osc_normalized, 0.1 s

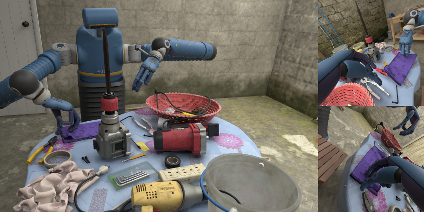R 869 -194 753, -1 3 -100, -19 98 3, 32, tips 15 18 144, 24 65 142, 6 65 142, -9 31 71. L 800 109 892, 7 -46 -89, -95 25 -21, 34, tips 15 -16 145, 24 -66 142, 6 -66 142, -9 -31 71. Camera 1753 -85 1203, -88 28 -38, 28 96 4

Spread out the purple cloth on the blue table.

[0.000, 0.000, 0.000, 0.000, 0.000, 0.000, 0.45, 0.000, 0.000, 0.000, 0.000, 0.000, 0.000, 0.000, 0.000, 0.000, 0.000, 0.000, 0.000, 0.000, 0.000, 0.000, 0.000, 0.000, 0.000, 0.41, 0.000, 0.000, 0.000, 0.000, 0.000, 0.000, 0.000, 0.000, 0.000, 0.000, 0.000, 0.000]
